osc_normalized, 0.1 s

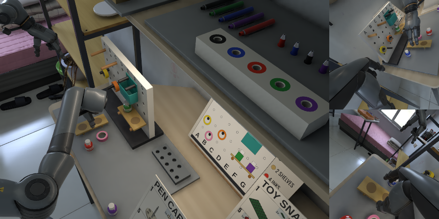R 545 70 70, 0 0 -100, -7 100 0, 69, tips 17 26 124, 29 108 123, 6 114 124, -13 40 67. L 493 399 185, 0 0 -100, -87 50 0, 71, tips 17 13 122, 29 -105 124, 6 -44 75, -13 -40 66. Camera 476 -727 921, 30 62 -73, 90 -44 0

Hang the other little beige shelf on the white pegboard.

[0.000, 0.000, 0.000, 0.000, 0.000, 0.000, -0.46, 0.000, 0.000, 0.000, 0.000, 0.000, 0.000, 0.000, 0.000, 0.000, 0.000, 0.000, 0.000, 0.000, 0.000, 0.000, 0.000, 0.000, 0.000, -0.46, 0.000, 0.000, 0.000, 0.000, 0.000, 0.000, 0.000, 0.000, 0.000, 0.000, 0.000, 0.000]
